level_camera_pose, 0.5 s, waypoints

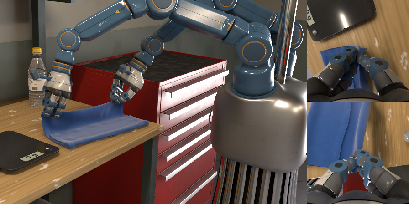R -102 396 1326, -50 82 -27, -76 -27 59, 0, tips 0 -8 117, 16 2 117, -16 11 121. L -289 393 1146, -19 93 -32, -64 13 76, 0, tips 0 10 116, 16 -9 120, -16 -9 120. Camera 1349, 2 29 96, 100 -6 0
R475599581450582473424473559000t500500500i500500500m500500500 L428598536481593468436513576000t500500500i500500500m500500500

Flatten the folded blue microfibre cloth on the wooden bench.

R485605570443580480427462556000t500505497i499498499m501496498 L438603525473593476436501576000t500496498i500502499m501502499
